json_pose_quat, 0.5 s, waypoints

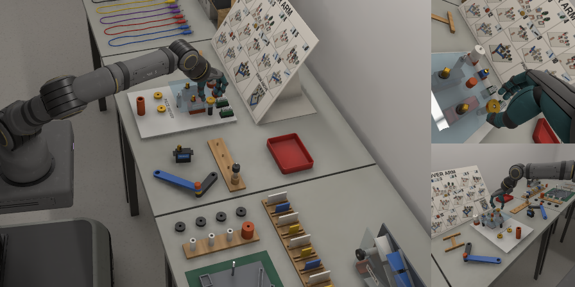R 580 69 80, 0 0 -100, 87 49 -1, 36, tips 13 15 104, 18 64 105, 4 64 105. Camera 353 -1159 1134, 14 69 -71, 99 -16 4
{"arm": {"position": [0.580, 0.069, 0.080], "rotation": [0.001, -0.507, -0.862, 0.003], "gripper": 0.036, "thumb": [0.013, 0.015, 0.104], "index": [0.018, 0.064, 0.105], "middle": [0.004, 0.064, 0.105]}}

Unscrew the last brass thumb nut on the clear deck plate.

{"arm": {"position": [0.581, 0.067, 0.081], "rotation": [-0.002, -0.819, -0.574, 0.001], "thumb": [0.013, 0.015, 0.105], "index": [0.019, 0.064, 0.106], "middle": [0.003, 0.064, 0.105]}}
